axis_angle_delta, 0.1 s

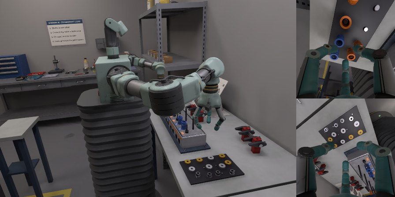R 390 -394 235, 0 0 -100, -50 87 0, 59, tips 0 -38 146, 32 19 146, -32 19 146. L 382 418 103, -1 0 -100, 76 -66 0, 41, tips 0 28 146, 25 -15 147, -24 -15 147. Base. Camera 34 -1056 625, 15 93 -34, 98 -18 -6

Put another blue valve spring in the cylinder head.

right position: 0.0 0.0 0.0; gripper: 5.9; thumb: 0.0 0.0 0.0; index: 0.0 0.0 0.0; middle: 0.1 0.0 0.0
left position: 0.2 2.1 -1.1; rotation: 0.17 -0.34 0.92 0.9; thumb: 0.0 0.0 0.0; index: 0.0 0.0 0.0; middle: 0.0 0.0 0.0
base: 0.0 0.0 0.0
